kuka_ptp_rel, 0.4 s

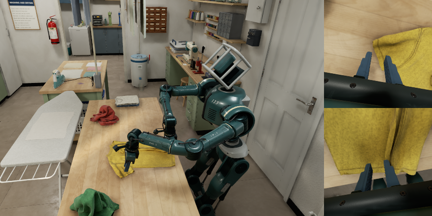R joints 91 2 -102 91 91 -78 88, 387 70 924, 0 0 -100, 0 -100 0, 26. L joints 78 26 -74 58 68 -80 31, 653 210 946, 25 -1 -97, 0 -100 1, 28. Torso joints 418. Base. Camera 639 1154 1790, -16 -88 -46, -99 17 2

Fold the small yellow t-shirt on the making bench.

R: PTP_REL {A1 -2.42, A2 -8.76, A3 0.40, A4 -9.11, A5 -0.60, A6 -0.46, A7 -0.04}
L: PTP_REL {A1 -1.88, A2 -3.41, A3 -0.33, A4 -5.28, A5 -1.45, A6 3.47, A7 -1.32}
